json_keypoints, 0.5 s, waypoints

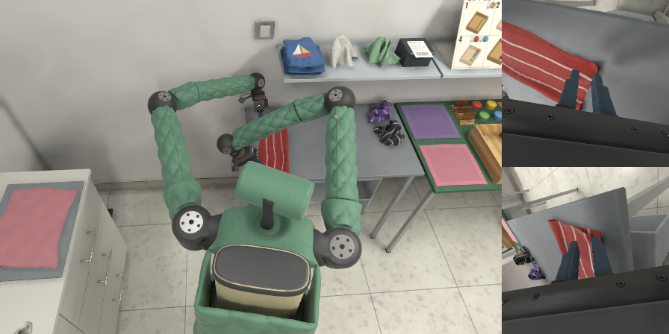R 554 73 773, 9 -69 -72, -9 72 -69, 19. L 837 93 777, -36 -23 -91, 92 8 -38, 20. Base. Camera -488 7 2120, 61 6 -79, 14 -99 3
{"right": {"points": [543.2, 155.2, 859.3, 555.7, 58.8, 786.2, 552.0, 86.9, 759.1]}, "left": {"points": [880.4, 120.4, 885.5, 855.7, 94.9, 769.1, 819.0, 91.7, 784.4]}, "base": [0.0, 0.0, 0.000]}

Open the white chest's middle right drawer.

{"right": {"points": [539.1, 166.9, 909.5, 549.6, 80.2, 824.5, 545.7, 114.3, 799.8]}, "left": {"points": [854.7, 144.4, 938.1, 853.0, 128.8, 817.0, 809.9, 121.4, 826.9]}}
